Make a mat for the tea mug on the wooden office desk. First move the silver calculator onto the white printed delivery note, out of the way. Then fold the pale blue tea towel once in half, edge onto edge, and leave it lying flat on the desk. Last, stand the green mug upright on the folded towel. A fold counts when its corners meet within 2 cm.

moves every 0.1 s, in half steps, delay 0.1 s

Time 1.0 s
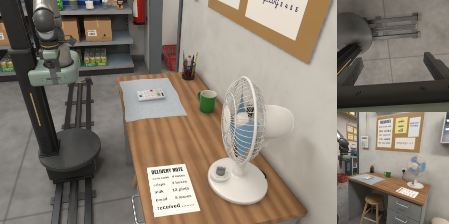C533 R387622496500600500524500403110e365518571

hold
R512504509
R531512521
R553522534
R570528545
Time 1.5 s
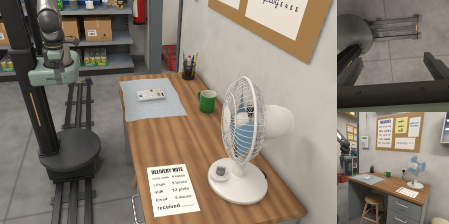C533 R392624499500600500524500403110e365518571

R579532552500502500500
R582534555
R584534554
R584534554
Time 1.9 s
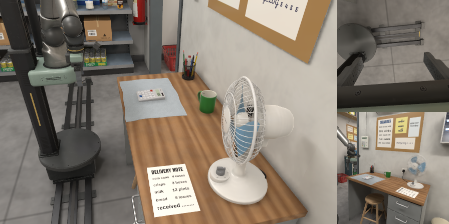C533 R409631510500600500523500403110e371518572

R584534554500502500500
R584534554
R584532554
R584532554
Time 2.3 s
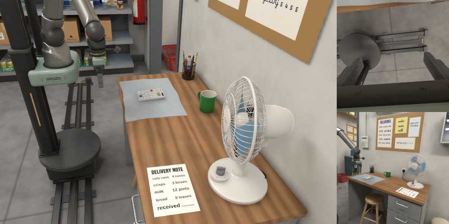C533 R428639523499600500522500402110e380521573

R584534554499502498500
R585534556
R584534554
R582534555
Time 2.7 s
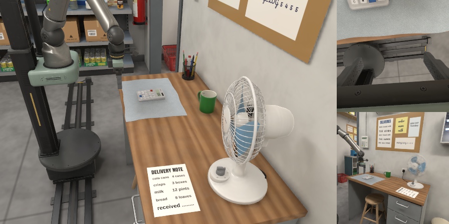C533 R447646535500600499521499402110e392526574

R584534554502502499500
R584534554
R581532551
R576530551
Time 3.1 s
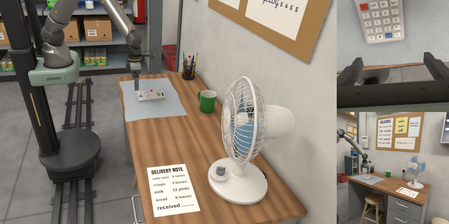C533 R466654547500600500520500402110e405533576

R562524541
R542518527500502500500
R523510515
hold
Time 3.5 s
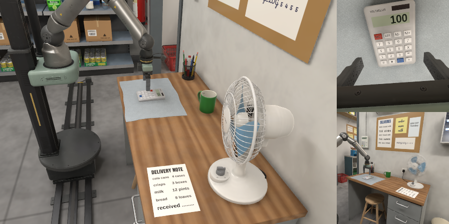C533 R478659555499600500519500402110e414540580

hold
hold
hold
R508516499499498498500
R516534498500496500500
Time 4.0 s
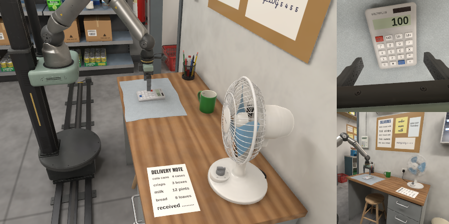C533 R478659555500600500519500402110e415541580

R521546499500494500500
R518548498500494500500
R512542498
R504536499
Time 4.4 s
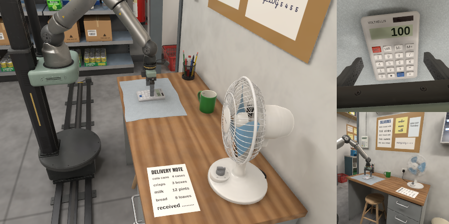C533 R482668555500600500523500403110e421547578

R500528500
R500524500
R500514500
hold
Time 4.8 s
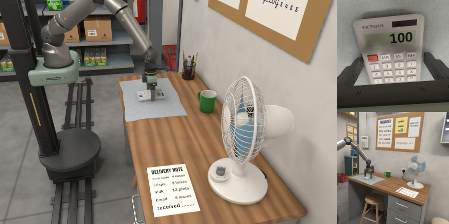C533 R483675555500600500523500403110e424551577

hold
R500500500500500500460
R500500500500500500460
R500500500500500500460
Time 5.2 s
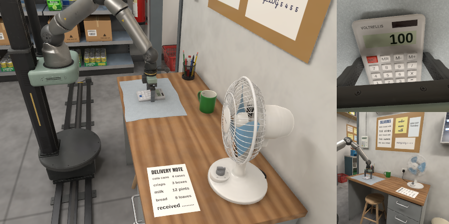C533 R483676555500600500523500403099e424552577

R500500500500500500490
R500500500500500500490
R500500500500500500490
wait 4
R502480499
R500460496
R499458485500510500500
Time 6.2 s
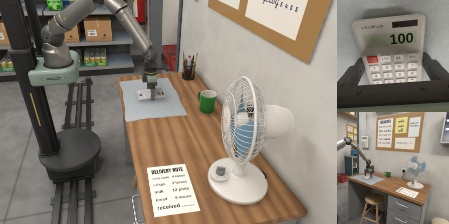C533 R483673555500600500523500403099e423551577

R499468475500522500500
R501478468500528500500
R501484463500532500500
R500490460500532500500
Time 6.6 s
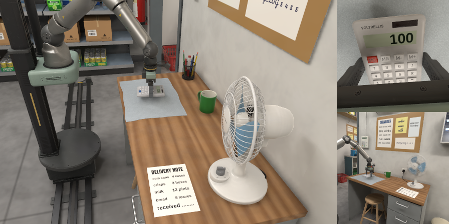C533 R483666549500600500506500400099e421548577

R500490460500532500500
R500490460500532500500
R500490460500532500500
R498490460500532500500
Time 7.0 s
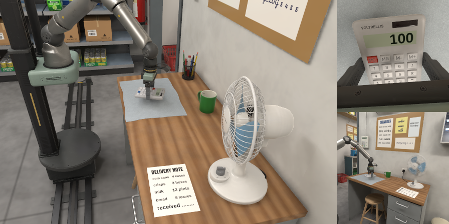C533 R483664540500600500481500402099e421549575

R499490462499532498500
R500492466498528501500
R502492470498524501500
R501494478500518500500
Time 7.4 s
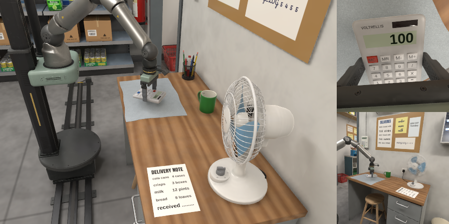C533 R483662532500600500459500409099e422550573

R500496487500510500500
R500498494500504500500
hold
hold
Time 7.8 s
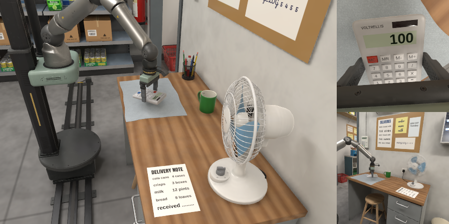C533 R483662529500600500453500412099e422551572

hold
hold
B500495500
B500486500
B500475500
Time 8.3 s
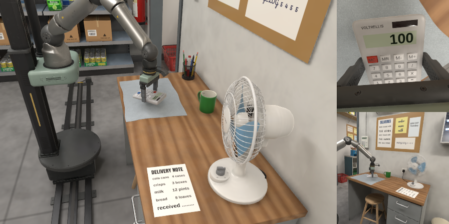C533 R483661528500600500453500412099e422551571

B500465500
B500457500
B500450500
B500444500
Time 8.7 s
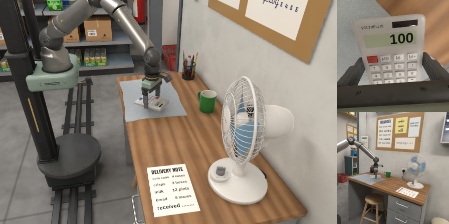C533 R487662512500600500453500412099e426551557

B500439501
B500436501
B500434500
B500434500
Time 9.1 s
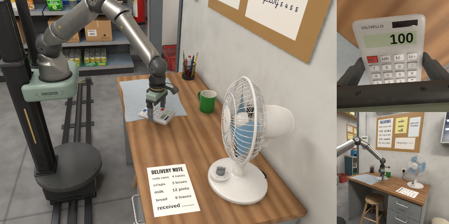C533 R493662485500600500453500412099e432551531

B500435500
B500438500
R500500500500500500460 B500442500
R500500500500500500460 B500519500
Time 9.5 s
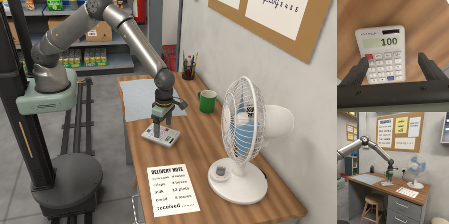C533 R500662457500600500453500412088e439551503

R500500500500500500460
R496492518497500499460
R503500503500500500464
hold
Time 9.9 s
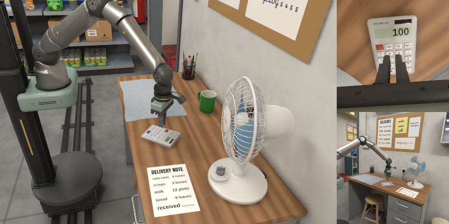C533 R498661466500600500453500412000e438551508

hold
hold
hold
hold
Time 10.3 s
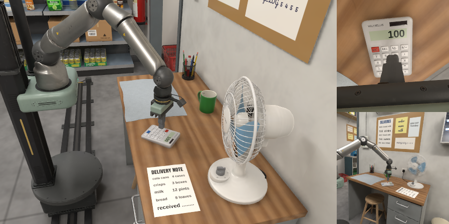C533 R498662466500600500453500412000e438551508

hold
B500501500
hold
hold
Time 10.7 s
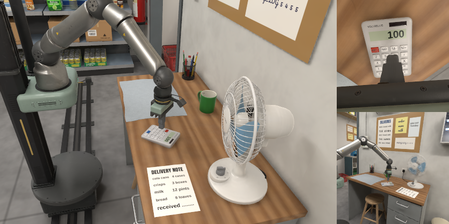C533 R498662466500600500453500412000e438551508

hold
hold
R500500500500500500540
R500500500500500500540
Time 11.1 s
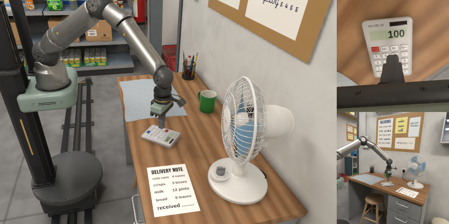C533 R498662466500600500453500412000e438551508

R500500500500500500540
R500500500500500500540
R500500500500500500540
R500500500500500500532
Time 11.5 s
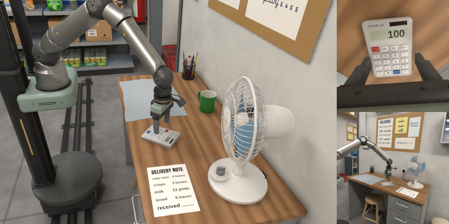C533 R498662466500600500453500412089e438551508

hold
hold
R499508503
R498528507500502500500
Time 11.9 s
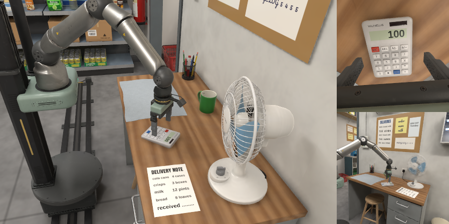C533 R498662466500600500453500412110e438551508

R498546511
R499548509500502500500
R499540504499502498500
R499536503
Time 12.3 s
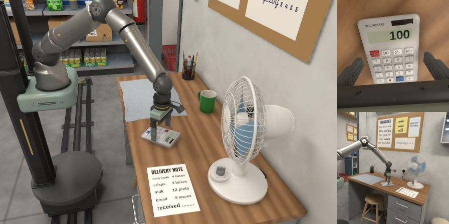C533 R498670467499600500452500412110e440555508

R498528501
hold
hold
R500498500500500500460
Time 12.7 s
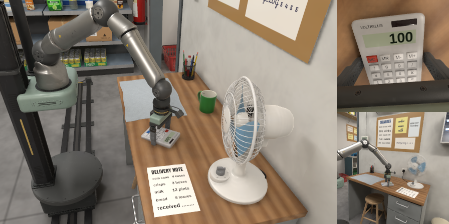C533 R498676468500600500451500413110e442557507

R500500500500500500460
R500500500500500500460
R500500500500500500490
R500500500500500500490
R500500500500500500490
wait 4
R501480496
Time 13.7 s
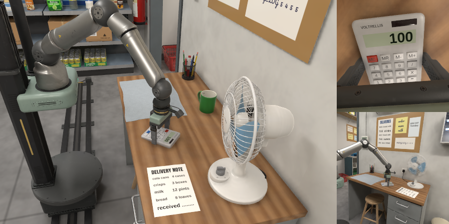C533 R498676468500600500451500413100e442557507

R500462489500504500500
R503462478500516500500
R502474470500526500500
R503482461500532500500
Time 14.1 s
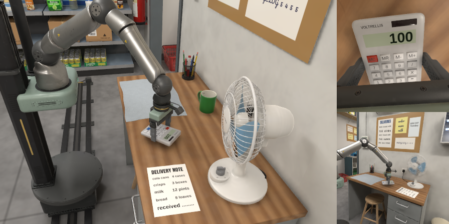C533 R498669464500600500444500417100e440555507

R501486457500534500500
R503490461500530500500
R502490465500526500500
R501492474500518500500
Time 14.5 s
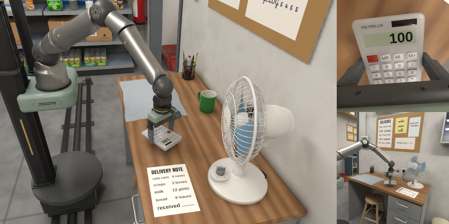C533 R498666455500600500426500433100e441557505

R500494483500512500500
hold
hold
hold
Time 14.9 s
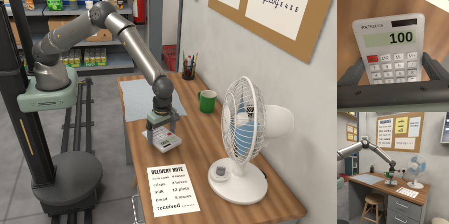C533 R498665452500600500421500439100e441558503

B500495500
B500483500
B500468500
B500455500
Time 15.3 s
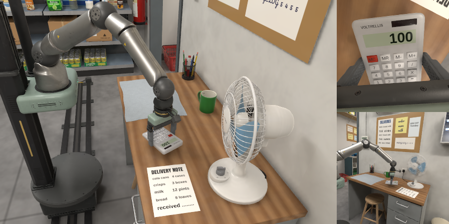C533 R500665448500600500421500439100e442558500

B500450500
B500453500
B500463501
B500479501
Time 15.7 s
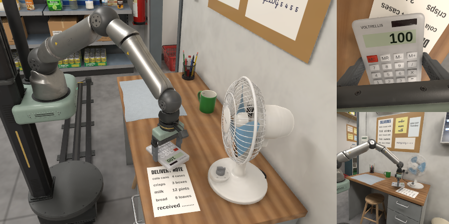C533 R505665427500600501421500439100e447558480

hold
hold
hold
hold
